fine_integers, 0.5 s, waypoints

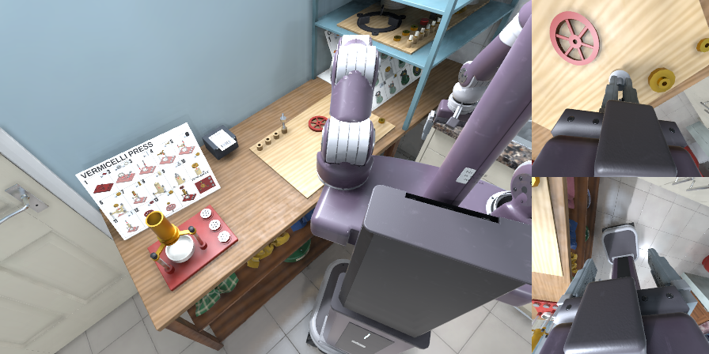R 370 -50 264, 0 0 -100, 0 -100 0, 94. L 549 300 104, 13 3 -99, 20 -98 0, 13. Base. Camera -397 117 948, 51 34 -79, 42 -90 -12
37012,-4982,26391,31399,0,-51,9400,54945,29999,10401,-31020,-3186,-2144,1287,0,0,0

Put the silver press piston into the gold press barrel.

37075,-4968,26380,31401,0,-30,9400,37792,38374,15480,-29872,-8218,-1852,559,15,-5,-2
